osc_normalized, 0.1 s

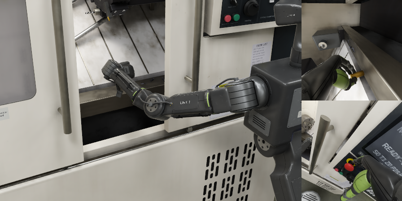R 295 30 823, 0 0 -100, 100 0 0, 96, tips 15 -12 123, 21 106 124, 4 106 125, -13 107 122, -28 104 102. L 719 338 291, 82 -2 -57, 2 100 0, 12, tips 16 -33 124, 21 -59 125, 4 -61 125, -12 -56 122, -28 -58 109. Camera -953 1103 1159, 77 -43 -47, -47 -88 3

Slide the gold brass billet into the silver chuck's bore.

[0.002, 0.001, 0.000, 0.000, 0.000, 0.000, -1.00, 0.000, 0.000, 0.000, 0.000, 0.000, 0.000, 0.000, 0.000, 0.000, 0.000, 0.000, 0.000, 0.000, 0.000, 0.000, 0.001, 0.008, 0.074, 0.073, 0.002, 0.014, 1.00, 0.000, 0.000, 0.000, 0.000, 0.000, 0.000, -0.001, -0.007, 0.003, 0.000, 0.000, 0.000, 0.000, 0.000, 0.000]
